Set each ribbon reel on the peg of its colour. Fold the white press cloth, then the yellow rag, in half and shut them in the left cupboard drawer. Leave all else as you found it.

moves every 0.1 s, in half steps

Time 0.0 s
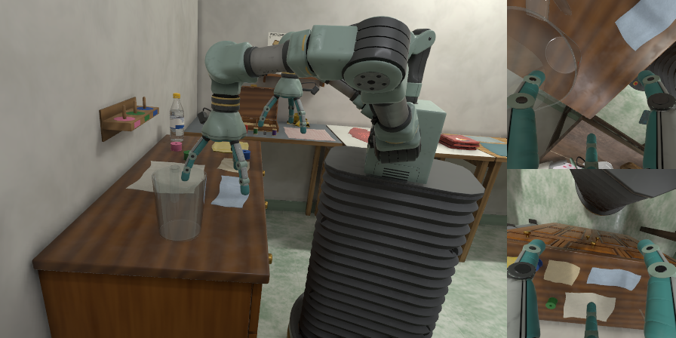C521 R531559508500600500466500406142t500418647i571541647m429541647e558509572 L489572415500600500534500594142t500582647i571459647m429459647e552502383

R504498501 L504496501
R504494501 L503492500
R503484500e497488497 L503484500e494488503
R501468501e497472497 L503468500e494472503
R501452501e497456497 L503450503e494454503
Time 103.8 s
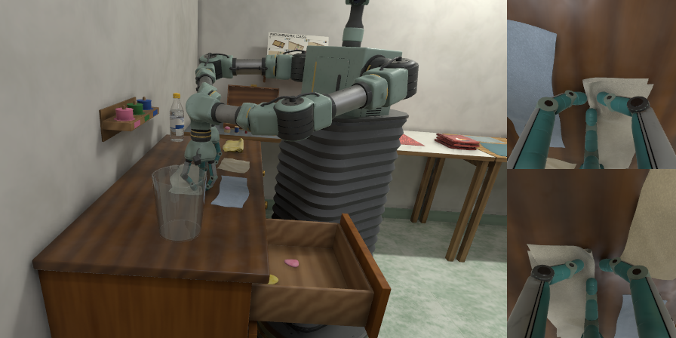C521 R464604518499600500589501455028t500478646i519511646m481511646e459522584 L467605472500600500416500445017t500517645i513492644m485491644e530540440

Lt500500501i500500501m501501500
Lm498499501
Rm499500501 L503498500t500502501i503498502m497498502
hold
Li502499501m498499501
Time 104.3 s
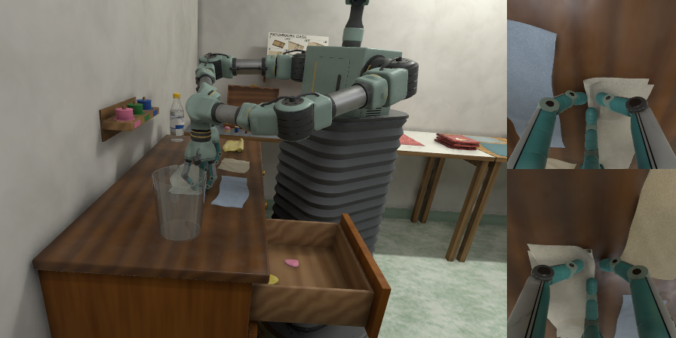C521 R464604518499600500589501455027t500478646i519511646m482511646e459522584 L467605472500600500416500445018t500516645i514492645m485491645e530540440

Lt500502501m498499501
Rt500504501i496498501m503498501 Lt500500501i499501500m501500500
R500502503t500504500i496498500 L500500497t500497499i495503498m505503498
R499502504t500505500i495497500m504498500 L497500497t500495498i493504496m507504497
R497504506t500505500i495497500m504497500 L496500496t500495498i493504497
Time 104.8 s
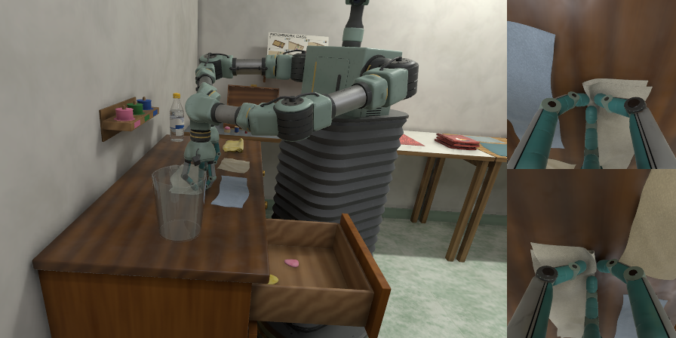C521 R464604518499600500589500455018t500483646i515509647m485509646e459522584 L467605472500600500416500445008t500512644i509495643m489494643e530541440

R497502506t500505500i495497500m504497500 L496498496
R497502506t500505500i495497500 L497498494t500498500
R497504506t500504500i495497500m504497500 L497498494m502501500
R496504507t500504500i495497500 L497498494t500498500i498501500
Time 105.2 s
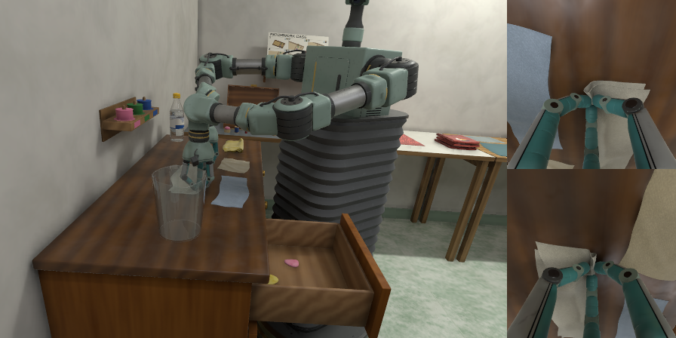C521 R463604518500600500589500455010t500488647i510507648m488508647e459521585 L466605471500600500416500445004t500510643i507495643m490495643e529540441

R496504507t500505500i495496499m502498500 L497498494i498502499m503502499
R494504508t500506500i494495499m500499500 L497498494t500498500i497502499m504502499
R493502507t500506499i494495499 L494496494
R494490506t500506499i494495499m500499499 L494482494t500498499
